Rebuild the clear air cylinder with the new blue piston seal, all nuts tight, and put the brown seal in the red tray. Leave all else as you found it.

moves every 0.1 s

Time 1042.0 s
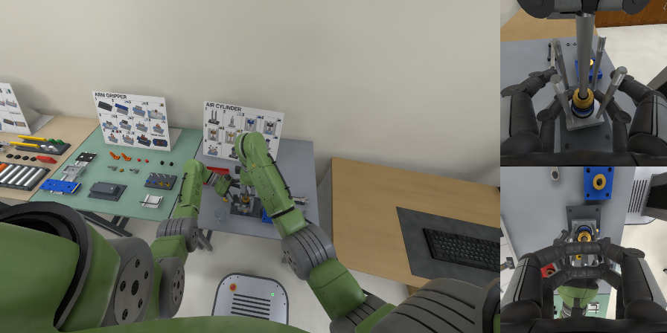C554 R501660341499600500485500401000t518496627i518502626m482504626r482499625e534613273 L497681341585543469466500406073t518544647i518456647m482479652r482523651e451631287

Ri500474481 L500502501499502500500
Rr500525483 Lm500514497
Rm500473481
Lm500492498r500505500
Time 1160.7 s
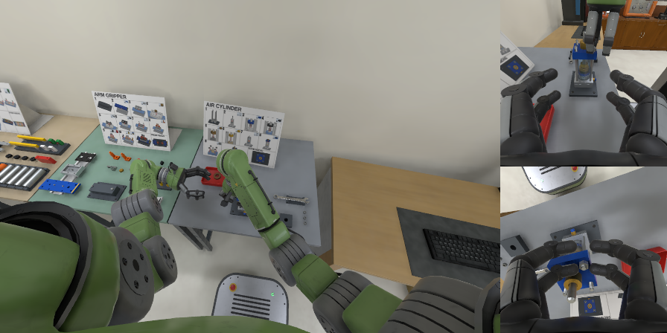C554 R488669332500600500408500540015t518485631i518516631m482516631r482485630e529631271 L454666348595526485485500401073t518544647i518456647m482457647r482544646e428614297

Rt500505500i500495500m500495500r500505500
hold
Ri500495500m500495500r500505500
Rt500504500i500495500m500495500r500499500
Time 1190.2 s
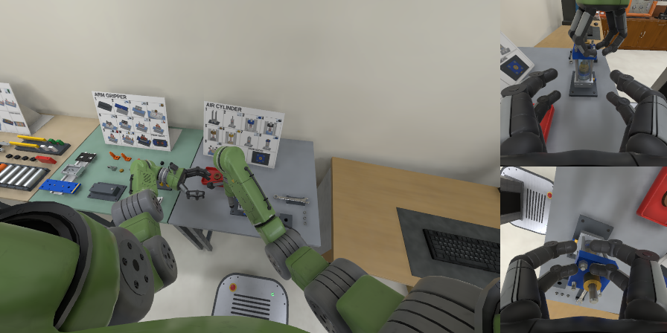C554 R486669334500600500471500596015t518485631i518515631m482515631r482484631e527631274 L454666348595526485485500401073t518544647i518456647m482457647r482544646e428614297

R505499492500452500500
R506499493500451500500
R507499494500451500500
R506499495500462500500
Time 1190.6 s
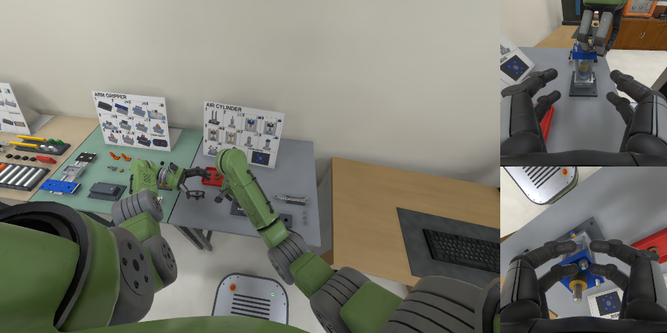C554 R488669332500600500417500555015t518485631i518515631m482515631r482485631e529631271 L454666348595526485485500401073t518544647i518456647m482457647r482544646e428614297

R503500497500481500500
R501500499
R501499499500499500500
R501499499
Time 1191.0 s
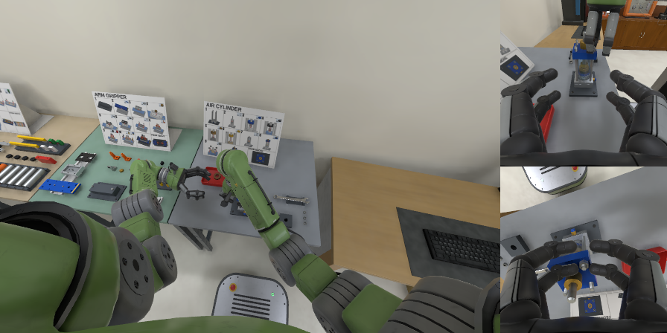C554 R489669332500600500408500540015t518485631i518515631m482515631r482485631e529631270 L454666348595526485485500401073t518544647i518456647m482457647r482544646e428614297

hold
Rt500505500i500494500m500495500r500505500
hold
Rt500505500m500495500r500505500
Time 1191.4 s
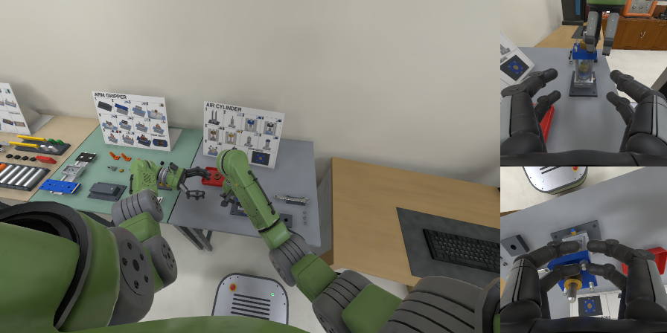C554 R489669332500600500408500540007t518488631i518512631m482513631r482487631e529631270 L454666348595526485485500401073t518544647i518456647m482457647r482544646e428614297

Rt500504500i500494500m500499500
Ri500494499r500501499
Rt500504499m500500499
Rt500504499
Rt500501498i500496497m500495497r500505497
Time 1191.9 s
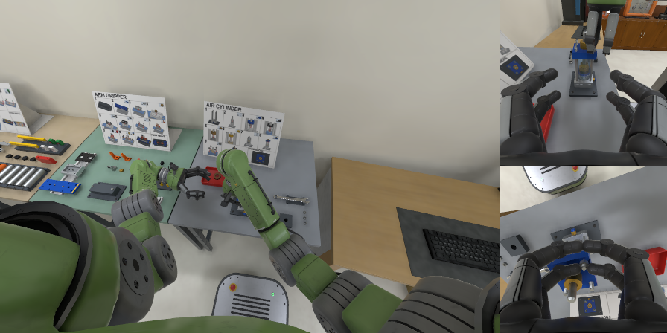C554 R489669332500600500408500540000t518493631i518506631m482513631r482488631e529631271 L454666348595526485485500401073t518544647i518456647m482457647r482544646e428614297

Rt500502498i500494497m500493497r500507497
hold
Rt500503498i500494497m500493497r500507497
Rm500492497r500508497
R499500500500511500500t500504498i500493496m500491496r500509496
R497500501500529500500t500505497m500490495r500510495
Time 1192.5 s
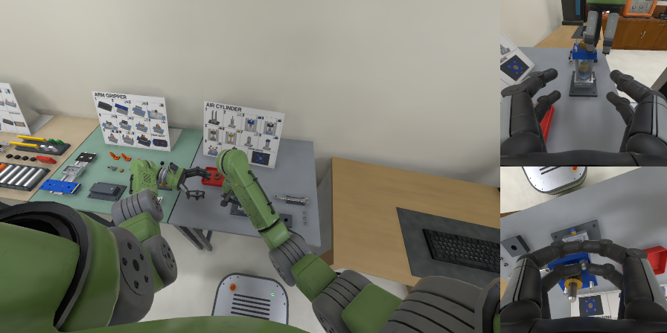C554 R488669332500600500409500541000t518493630i518504630m482512631r482488631e529631271 L454666348595526485485500401073t518544647i518456647m482457647r482544646e428614297

R496500503500543500500i500492495r500511495
R496500504500548500500i500491495m500489494r500512494
R496500505500549500500t500506496i500490494m500488493r500513493
R497500506500549501500m500487493
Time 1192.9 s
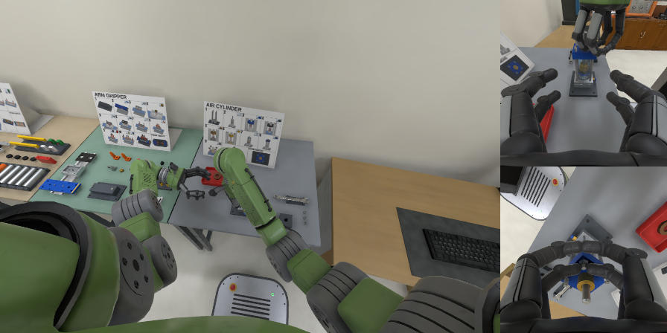C554 R486669334501600500456500590000t518493630i518504630m482511631r482488631e527631273 L454666348595526485485500401073t518544647i518456647m482457647r482544646e428614297

R499500505500538501500t500507496i500489493r500514492
R500500502501520500500t500507495i500488492m500486492r500515491
Rt500508495m500485492r500516491
Rt500508494i500487491m500485490r500517490
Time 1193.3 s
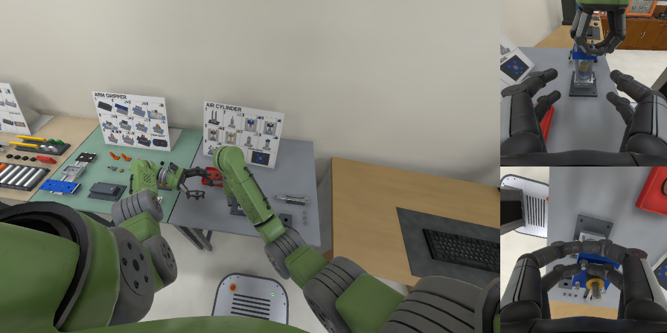C554 R486669335501600500490500599000t518493630i518504630m482511631r482488631e526631274 L453666348595526485485500401073t518544647i518456647m482457647r482544646e428614297

R500500499500499501500t500509494i500486490m500484490
Ri500486490m500483489r500518489
Rt500509494i500485490m500482489r500519489
Rt500508495i500487491m500484490r500517490
Rt500501497i500497496m500492494r500509494
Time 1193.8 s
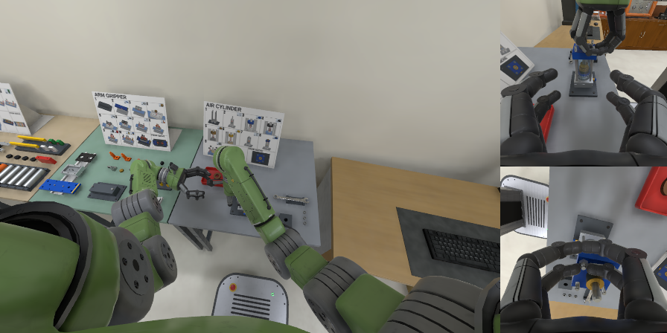C554 R486669335500600500490500599000t518493630i518504629m482511631r482488631e526631274 L453666348595526485485500401073t518544647i518456647m482457647r482544646e427614297

Rt500494500i500508500m500501498r500500498
Rt500492501i500512501m500504500r500497500
Rm500505500r500496500
Rt501496501m500504501r500496501
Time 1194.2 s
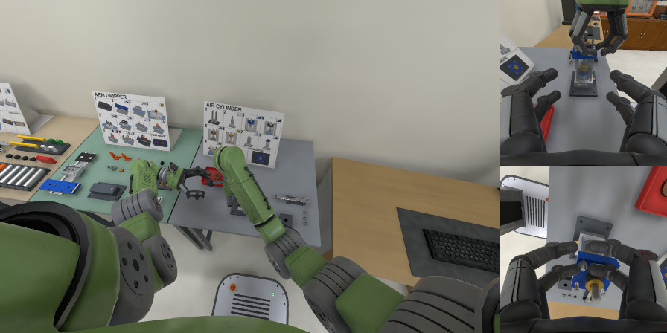C554 R486669335500600500489500599012t518486630i518514630m482515630r482485630e527631274 L454666348595526485485500401073t518544647i518456647m482457647r482544646e428614297

hold
Rr500499500
R502499497500489500500r500501500
R503499495500471500500r500501500
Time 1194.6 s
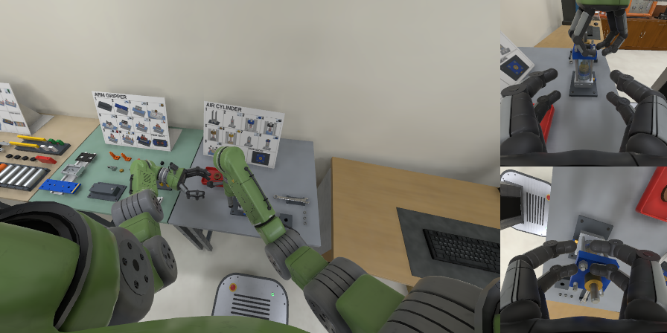C554 R486669335500600500479500598015t519484630i518516630m482516630r482484631e527631274 L454666348595526485485500401073t518544647i518456647m482457647r482544646e428614297

R503499493500457500500
R504499492500452500500
R505499492500451500500
R507499493500451500500
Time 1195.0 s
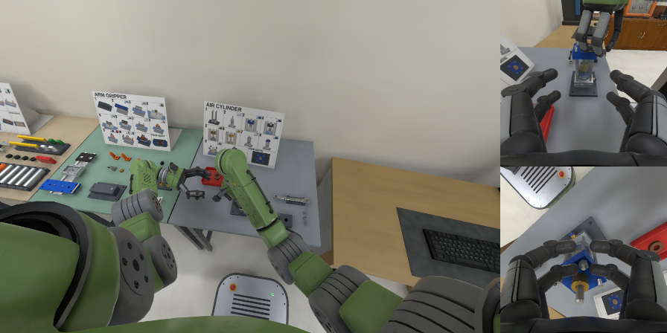C554 R488669332500600500422500562015t519484630i518516630m482516630r482484631e528632271 L454666348595526485485500401073t518544647i518456647m482457647r482544646e428614297

R506499496500462500500
R504499498500481500500
hold
hold
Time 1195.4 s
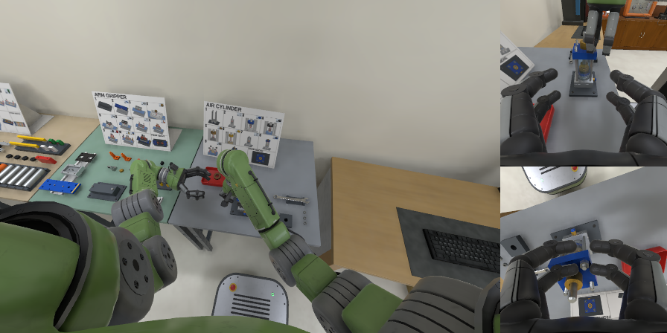C554 R489669332500600500408500540015t519484630i518516630m482516630r482485631e529631270 L454666348595526485485500401073t518544647i518456647m482457647r482544646e428614297

R500499499500500500500
hold
Rt500505500i500495500m500495500r500505500
hold
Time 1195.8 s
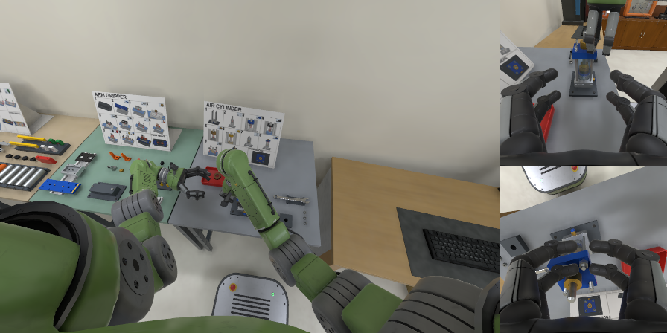C554 R488669332500600500408500540011t519487630i518514630m482514630r482486631e529631271 L454666348595526485485500401073t518544647i518456647m482457647r482544646e428614297

Ri500495500m500495500r500505500
Rt500503500i500495500m500495500r500505500
Rt500503500i500495500m500499500r500500499
Rt500503500i500495500m500500499r500500499
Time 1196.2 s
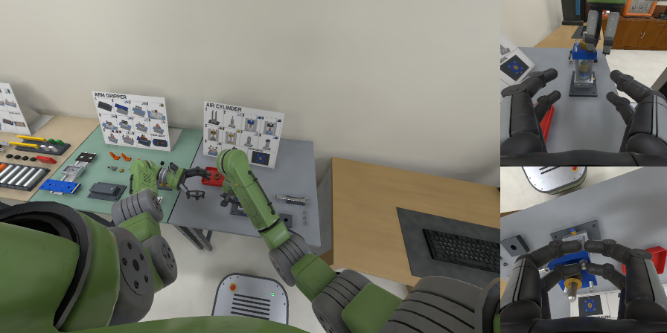C554 R488669332500600500408500540001t519491630i518508631m482512631r482488631e529631271 L454666348595526485485500401073t518544647i518456647m482457647r482544646e428614297

Rt500504500i500495500m500500499r500500499
R501500499t500504500i500497500
Rt500499500i500499500m500499500r500501500
Rt500502497i500495496m500494497r500506497
hold
Rt500504498i500494496m500493497r500507497
R499499500500510500500i500494497m500492497r500508497
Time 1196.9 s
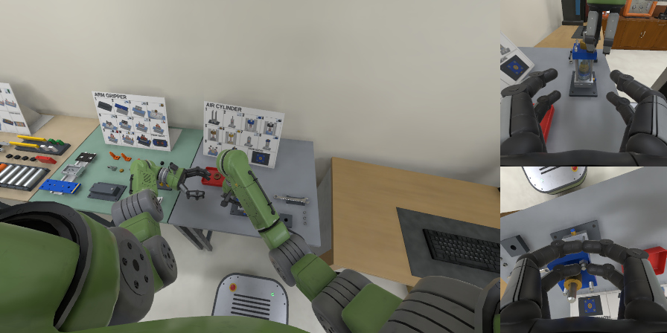C554 R488669332500600500408500540000t519493630i518505630m482512630r482488631e529631271 L454666348595526485485500401073t518544647i518456647m482457647r482544646e428614297

R497499501500529500500t499504498i500493496m500491496r500509496
R495500503500543500500i500492495m500491495
R495500504500548500500t500505497i500491495m500490494r500510494
R496500505500549500500m500489494r500511494
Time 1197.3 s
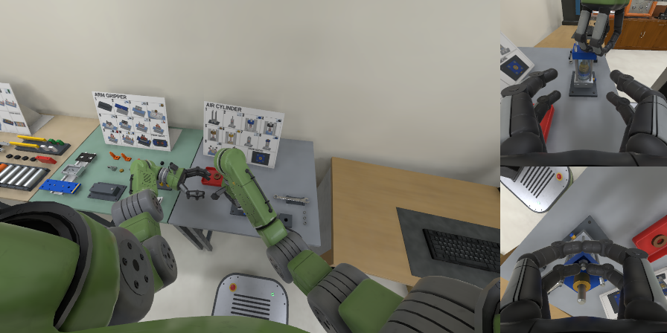C554 R487669333500600500434500575000t518493630i518505630m482511631r482488631e527631273 L453666348595526485485500401073t518544647i518456647m482457647r482544646e428614297

R497500506500549501500t500506496i500490494r500512493
R499500504500538501500m500488493r500513493
R500500502500519500500t500507496i500489493m500487493r500514493
R500500500t500507495i500488492m500487492r500515492
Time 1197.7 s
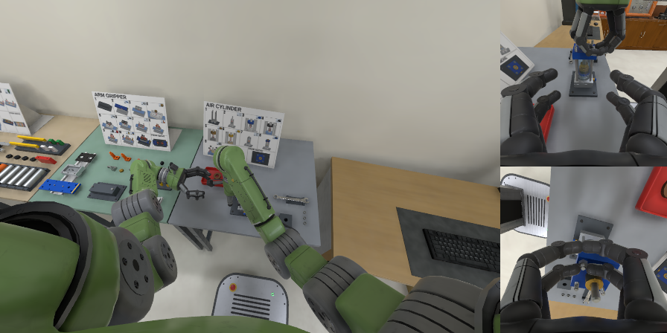C554 R486669335500600500488500599000t518493630i518504630m482511631r482487631e526631275 L453666348595526485485500401073t518544647i518456647m482457647r482544646e428614297

Rt500508495i500487492m500486491r500516491
Ri500487491m500485491
Rt500507495i500489492m500487491r500515491
Rt500501498i500497497m500494496r500508496
Rt500494500i500508500m500502499r500500499
Rt500491501i500511501m500505500r500497500
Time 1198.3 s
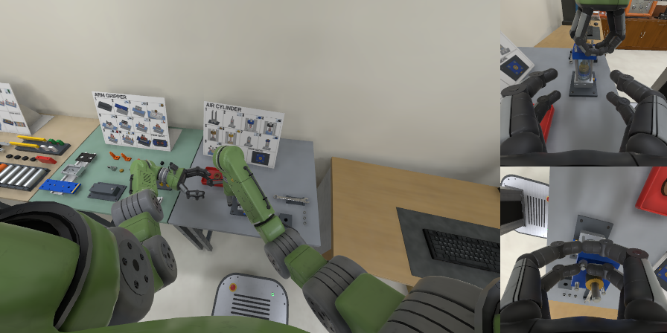C554 R486669335500600500490500599000t518492629i518505629m482511630r482487631e526631275 L453666348595526485485500401073t518544647i518456647m482457647r482544646e428614297

Rm500505500
Rt500496501r500497500
hold
hold
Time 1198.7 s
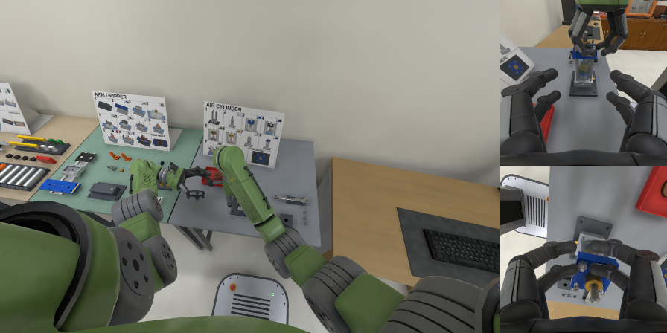C554 R486669335500600500489500599014t518484630i518515630m482515630r482484630e526631274 L454666348595526485485500401073t518544647i518456647m482457647r482544646e428614297

R502499496501490500500
R502499494500471500500
R503499492500457500500
R504499492500452500500
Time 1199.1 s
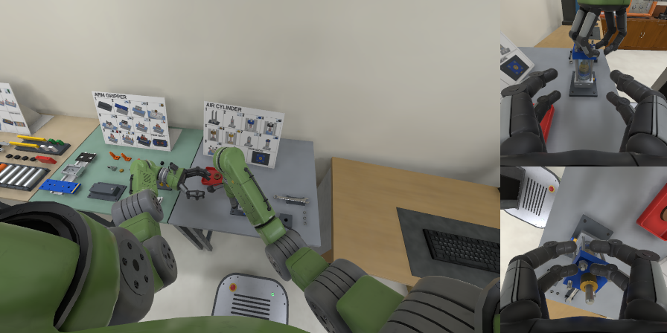C554 R486669334500600500456500590015t518484631i518515631m482516630r482484630e527631273 L454666348595526485485500401073t518544647i518456647m482457647r482544646e428614297

R506499493500451500500
R507499494500451500500
R506500496500462500500
R503500497500480500500
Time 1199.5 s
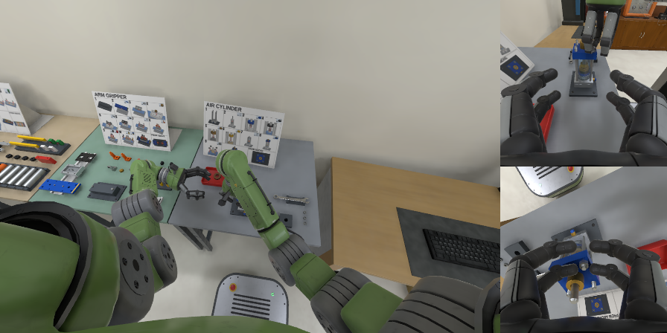C554 R488669332500600500413500549015t518484631i518515631m482516630r482484630e529632271 L454666348595526485485500401073t518544647i518456647m482457647r482544646e428614297

R501499499
hold
hold
Rt500506500i500495500m500495500r500505500
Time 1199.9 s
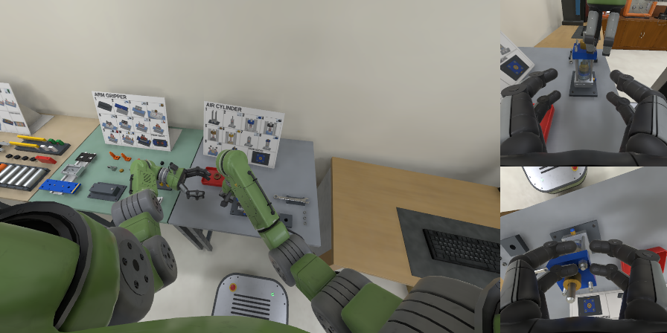C554 R488669332500600500408500540014t518485631i518515631m482516630r482484630e529632271 L454666348595526485485500401073t518544647i518456647m482457647r482544646e428614297

hold
Ri500495500m500495500
Rt500503500i500495500m500495500r500500501
Rt500503500i500495500m500495500r500499500
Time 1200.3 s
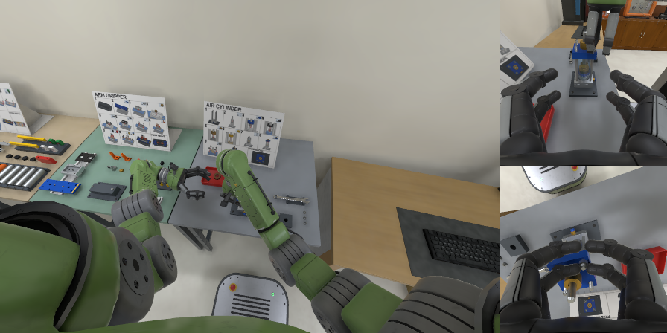C554 R488669332500600500408500540002t518491631i518509631m482511631r482487631e529632271 L454666348595526485485500401073t518544647i518456647m482457647r482544646e428614297

Rt500503500i500495500m500500499
Rt500504500i500496500m500501500
R502500498t500501499i500497498m500496498r500504498
Rt500502497i500495496m500493497r500506497e500495501
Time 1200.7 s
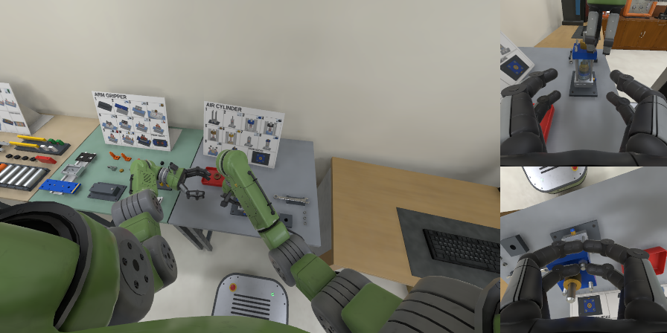C554 R488669332500600500408500540000t518493631i518506631m482511631r482487630e529632270 L454666348595526485485500401073t518544647i518456647m482457647r482544646e428614297

Rt500502497i500494496m500492497r500507497
Rt500503498m500491496
Rt500504498i500494497m500490496r500508497
R500499499500511500500i500493496m500490495r500509496
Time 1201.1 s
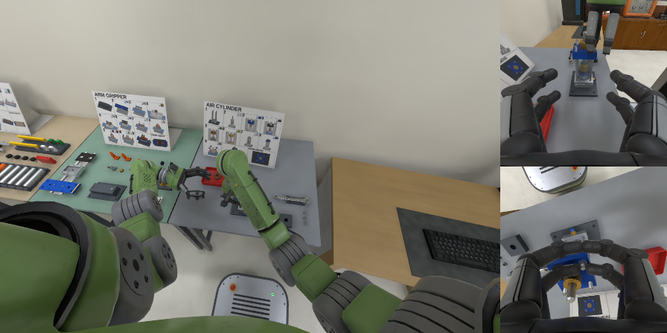C554 R488669332500600500408500540000t518493630i518505630m482511631r482487631e529631270 L454666348595526485485500401073t518544647i518456647m482457647r482544646e428614297

R497500501500529500500m500489494r500510495
R496500503500543500500t500505497i500492495m500488493
R496500504500548501500i500491495m500487493r500511494
R497500505500549501500t500506496i500491494r500512493
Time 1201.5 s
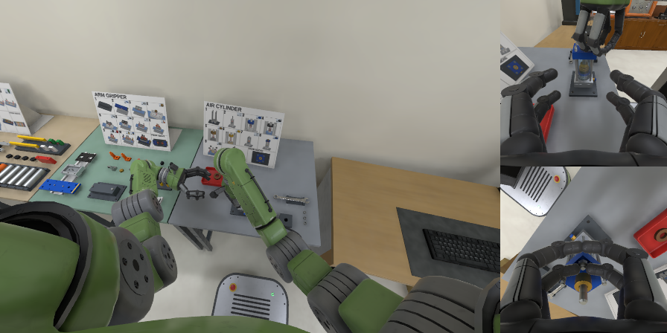C554 R487669333500600500440500580000t518493630i518505629m482510631r482487631e527631273 L454666348595526485485500401073t518544647i518456647m482457647r482544646e428614297

R498499506500549501500i500490494m500486492r500513493
R499499504500539500500t500507496m500485492r500514493
R500499502500520500500i500489493m500484491r500515492
Rt500508495i500488492m500484490r500515491
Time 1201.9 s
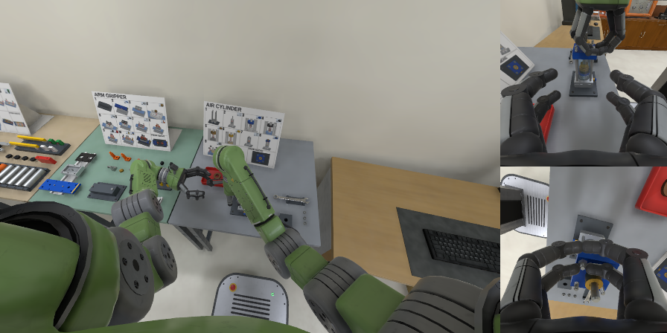C554 R486669335500600500489500599000t518494629i518504629m482510631r482487631e526631274 L453666348595526485485500401073t518544647i518456647m482457647r482544646e428614297

Ri500487492m500483489r500517490
Rt500509494i500487491
Rt500507496i500489493m500484490r500516491
Rt500501498i500497497m500492494r500509495
Rt500493500i500508500m500502498r500501498
Rt500491501i500511501m500506499r500498499
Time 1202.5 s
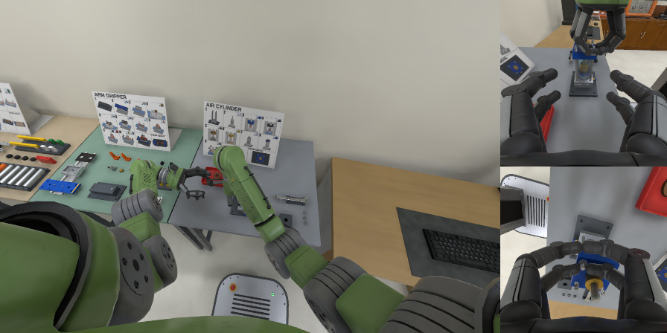C554 R486669335500600500489500599000t518492629i518506629m482510631r482487631e526631274 L453666348595526485485500401073t518544647i518456647m482457647r482544646e428614297

Rr500497500
R500499499
hold
hold
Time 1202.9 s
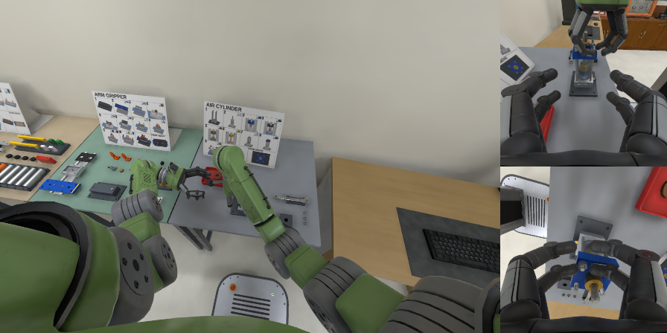C554 R486669335500600500489500599015t518484630i518515630m482516630r482484631e526631274 L454666348595526485485500401073t518544647i518456647m482457647r482544646e428614297

R502499497500490500500
R503499494500471500500
R504499492500457500500
R505499492500452500500
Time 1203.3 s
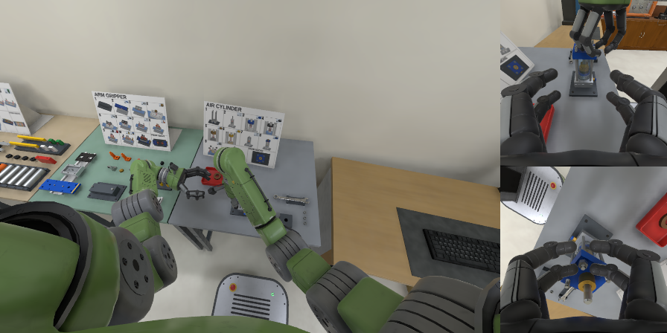C554 R487669333500600500448500585015t518484630i518515630m482516630r482484631e527631273 L454666348595526485485500401073t518544647i518456647m482457647r482544646e428614297

R506499493500452500500
R506500494500451500500
R505500495500462500500
R503500497500480500500
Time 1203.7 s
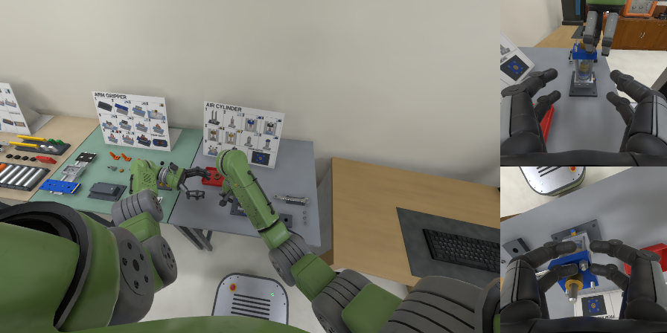C554 R488669331500600500409500542015t518484630i518515630m482516630r482484631e529631271 L454666348595526485485500401073t518544647i518456647m482457647r482544646e428614297

R502499499
hold
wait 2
Rt500503500i500498500m500497500r500503500
Rt500506500i500495500m500495500r500505500
